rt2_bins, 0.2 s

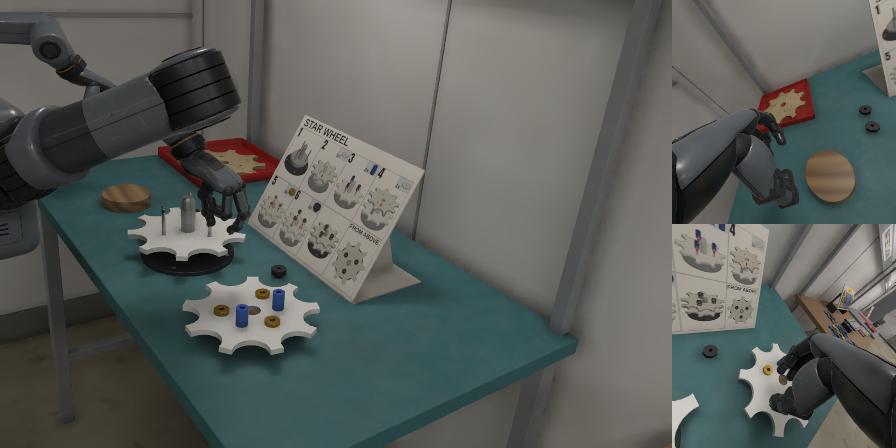R 417 -222 1032, 0 0 -100, 44 -90 0, 30, tips 17 23 124, 26 70 125, 6 70 124, -13 40 66. L 465 340 1068, 4 -13 -99, -97 -25 -1, 21, tips 17 -20 108, 26 -72 109, 6 -44 74, -13 -40 66. Base. Camera -216 -1130 1539, 65 64 -41, 72 -68 9

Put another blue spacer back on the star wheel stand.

0 112 83 121 128 129 94 175 128 128 128 128 128 128 128 128 128 128 128 128 128 128 128 128 128 128 199 128 128 128 128 128 128 128 128 128 128 128 128 128 128 128
